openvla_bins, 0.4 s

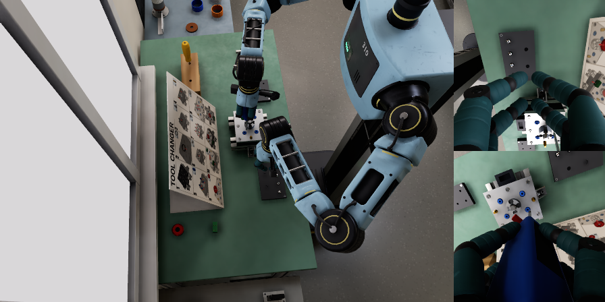R 66 -132 1166, 2 40 92, -23 90 -38, 18, tips 20 -16 129, 19 18 130, -19 17 130, -19 -17 130. L 131 38 1156, 2 41 91, -100 2 2, 3, tips 19 10 131, 19 -10 131, -19 -9 131, -19 10 131. Base. Camera 2106, -2 -41 -91

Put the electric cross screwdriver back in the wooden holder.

114 140 130 126 106 80 7 128 128 128 128 128 128 128 128 128 128 128 128 128 128 128 128 128 128 8 128 128 128 128 128 128 128 128 128 128 128 128 128 128 128
